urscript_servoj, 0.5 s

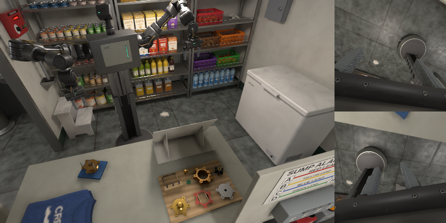R joints 124 48 -123 119 -74 16 -35, 457 -345 369, 0 0 -100, 21 -98 0, 44. L joints -5 131 3 115 -66 35 126, 368 518 482, 0 0 -100, 0 -100 0, 110. Torso joints 940. Base. Camera 1500 -211 1023, -71 31 -63, 43 90 -4
servoj([2.1681, 0.8318, -2.1404, 2.0801, -1.2872, 0.2839, -0.6059]) # right
rq_move(154) # right
servoj([-0.0950, 2.2923, 0.0512, 2.0086, -1.1566, 0.6083, 2.1954]) # left
rq_move(0) # left
set_torso([0.940])
set_base([0.000, 0.000, 0.0000])

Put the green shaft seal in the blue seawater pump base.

servoj([2.1638, 0.8253, -2.1400, 2.0713, -1.2859, 0.2860, -0.6082]) # right
servoj([-0.0980, 2.2921, 0.0507, 2.0066, -1.1564, 0.6079, 2.1937]) # left
set_base([0.001, 0.000, 0.1684])
